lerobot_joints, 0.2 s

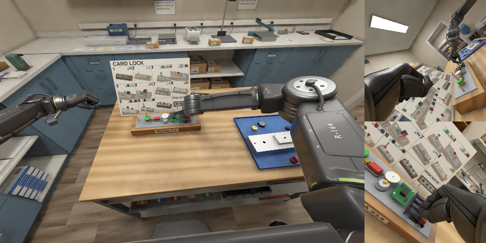R joints 94 28 -110 101 46 -64 89, 577 -61 84, 7 0 -100, 100 1 7, 0, tips 12 37 104, 19 42 105, 4 41 104, -8 34 51, -18 33 46. L joints 80 59 -94 57 -2 68 76, 597 321 170, 29 -62 -73, -24 69 -68, 0, tips 29 -54 85, 17 -35 54, 4 -34 54, -8 -32 49, -19 -32 46. Torso joints 779. Base. Head -5 48. Camera 133 -5 548, 66 -6 -75, -9 -100 0
{"right_j1.pos": 93.7, "right_j2.pos": 28.1, "right_j3.pos": -110.1, "right_j4.pos": 101.1, "right_j5.pos": 45.9, "right_j6.pos": -64.0, "right_j7.pos": 89.0, "right_grip.pos": 0, "right_thumb_x.pos": 12.3, "right_thumb_y.pos": 36.7, "right_thumb_z.pos": 103.9, "right_index_x.pos": 19.4, "right_index_y.pos": 41.8, "right_index_z.pos": 105.4, "right_middle_x.pos": 4.3, "right_middle_y.pos": 41.1, "right_middle_z.pos": 104.4, "right_ring_x.pos": -8.0, "right_ring_y.pos": 33.6, "right_ring_z.pos": 51.0, "right_little_x.pos": -17.8, "right_little_y.pos": 33.4, "right_little_z.pos": 46.2, "left_j1.pos": 79.8, "left_j2.pos": 59.1, "left_j3.pos": -94.4, "left_j4.pos": 56.7, "left_j5.pos": -2.4, "left_j6.pos": 68.2, "left_j7.pos": 75.7, "left_grip.pos": 0, "left_thumb_x.pos": 29.4, "left_thumb_y.pos": -54.5, "left_thumb_z.pos": 85.5, "left_index_x.pos": 16.9, "left_index_y.pos": -34.7, "left_index_z.pos": 53.6, "left_middle_x.pos": 4.4, "left_middle_y.pos": -34.0, "left_middle_z.pos": 53.7, "left_ring_x.pos": -8.2, "left_ring_y.pos": -31.8, "left_ring_z.pos": 49.2, "left_little_x.pos": -18.7, "left_little_y.pos": -31.7, "left_little_z.pos": 46.0, "t1.pos": 779.3, "forward.pos": 0.0, "left.pos": 0.0, "turn_left.pos": 0.0, "pan.pos": -4.9, "tilt.pos": 48.0}

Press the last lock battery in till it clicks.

{"right_j1.pos": 93.6, "right_j2.pos": 28.1, "right_j3.pos": -110.1, "right_j4.pos": 101.0, "right_j5.pos": 45.7, "right_j6.pos": -64.0, "right_j7.pos": 89.1, "right_grip.pos": 0, "right_thumb_x.pos": 13.7, "right_thumb_y.pos": 45.9, "right_thumb_z.pos": 100.5, "right_index_x.pos": 18.1, "right_index_y.pos": 36.6, "right_index_z.pos": 103.3, "right_middle_x.pos": 4.3, "right_middle_y.pos": 37.1, "right_middle_z.pos": 102.2, "right_ring_x.pos": -8.0, "right_ring_y.pos": 33.6, "right_ring_z.pos": 49.0, "right_little_x.pos": -17.8, "right_little_y.pos": 33.9, "right_little_z.pos": 44.4, "left_j1.pos": 79.8, "left_j2.pos": 59.1, "left_j3.pos": -94.4, "left_j4.pos": 56.7, "left_j5.pos": -2.5, "left_j6.pos": 68.2, "left_j7.pos": 75.7, "left_grip.pos": 0, "left_thumb_x.pos": 29.0, "left_thumb_y.pos": -55.2, "left_thumb_z.pos": 85.4, "left_index_x.pos": 16.9, "left_index_y.pos": -34.7, "left_index_z.pos": 53.4, "left_middle_x.pos": 4.4, "left_middle_y.pos": -34.0, "left_middle_z.pos": 53.6, "left_ring_x.pos": -8.4, "left_ring_y.pos": -32.0, "left_ring_z.pos": 49.7, "left_little_x.pos": -18.3, "left_little_y.pos": -31.2, "left_little_z.pos": 45.9, "t1.pos": 779.3, "forward.pos": 0.0, "left.pos": 0.1, "turn_left.pos": 0.0, "pan.pos": -4.9, "tilt.pos": 48.0}
